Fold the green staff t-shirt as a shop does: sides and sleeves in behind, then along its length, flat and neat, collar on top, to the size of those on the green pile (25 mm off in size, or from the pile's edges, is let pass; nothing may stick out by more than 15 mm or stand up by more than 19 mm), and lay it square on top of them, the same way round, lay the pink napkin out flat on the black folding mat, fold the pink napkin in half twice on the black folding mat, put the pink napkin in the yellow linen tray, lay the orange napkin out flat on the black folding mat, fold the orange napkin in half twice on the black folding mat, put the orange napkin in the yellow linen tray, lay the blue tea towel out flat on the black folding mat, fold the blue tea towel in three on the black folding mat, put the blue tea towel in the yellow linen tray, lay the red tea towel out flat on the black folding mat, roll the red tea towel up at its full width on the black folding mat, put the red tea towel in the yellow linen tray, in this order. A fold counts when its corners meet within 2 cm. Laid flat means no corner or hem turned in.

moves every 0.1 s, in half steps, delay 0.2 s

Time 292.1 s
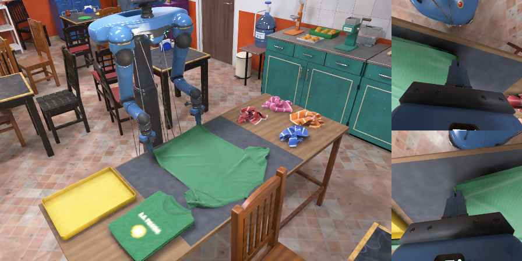C534 R420779612507599492570500571003e377726687 L496780690507599493570500571003e456722766

hold
hold
hold
hold
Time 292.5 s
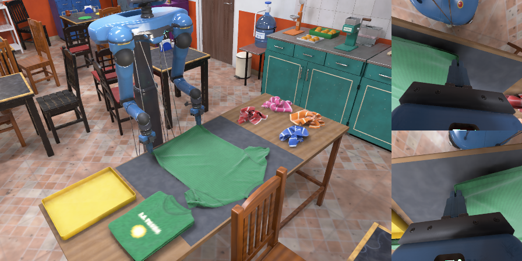C534 R420779613507599492570500571003e377727687 L496779690507599493570500571003e456722766

hold
hold
R496504502 L498504502
R496512502 L498512504
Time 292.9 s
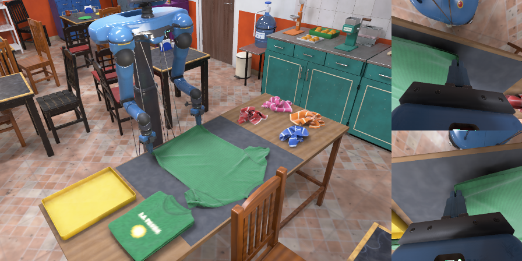C534 R420779612507599492570500571003e377727687 L496780690507600493570500571003e456722766

R496520502502502502500 L500520504502502500500
R494526502 L500524506
R492528502 L500526506
R492526506 L498528506500502502500
